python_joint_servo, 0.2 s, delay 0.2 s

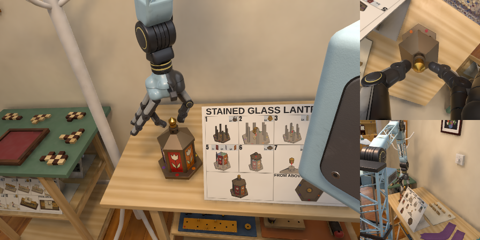R joints -4 64 -3 101 7 15 -72, 699 2 218, 0 0 -100, 36 93 0, 35, tips 0 -30 176, 30 125 157, 0 28 178, -30 119 162. Torso joints 887. Camera 143 308 680, 69 -42 -60, -59 -79 -13
arm.servo_j([-0.066, 1.111, -0.046, 1.766, 0.114, 0.258, -1.263])
arm.gripper.move(0.035)
arm.move_thumb(0.000, -0.030, 0.176)
arm.move_index(0.030, 0.125, 0.157)
arm.move_middle(0.000, 0.028, 0.178)
arm.move_ring(-0.030, 0.119, 0.162)
torso.move(0.887)

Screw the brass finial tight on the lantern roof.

arm.servo_j([0.031, 1.112, 0.076, 1.767, -0.306, 0.269, -1.770])
arm.gripper.move(0.036)
arm.move_middle(0.000, 0.029, 0.178)
arm.move_ring(-0.030, 0.124, 0.157)
